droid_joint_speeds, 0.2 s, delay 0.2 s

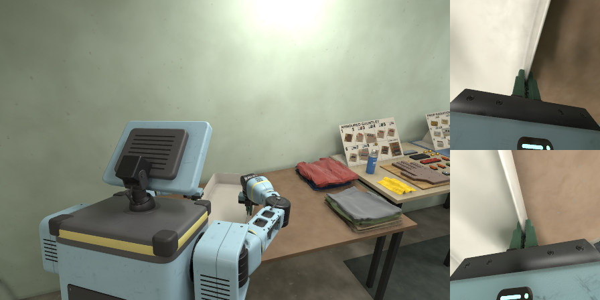R joints 94 23 -84 60 80 -83 -143, 610 -188 92, 0 3 -100, 0 -100 -3, 5. L joints 90 16 -76 56 72 -87 39, 611 138 93, 0 -3 -100, 0 100 -3, 5. Torso joints 472. Base. Camera -338 -398 906, 87 29 -40, 28 -96 -9

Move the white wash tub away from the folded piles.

[-0.06, 0.16, 0.03, 0.56, -0.06, -0.01, 0.74, 1.00, 0.02, 0.04, 0.04, -0.13, 0.05, 0.05, -0.51, 1.00, 0.000, 0.000, 0.000, 0.00]
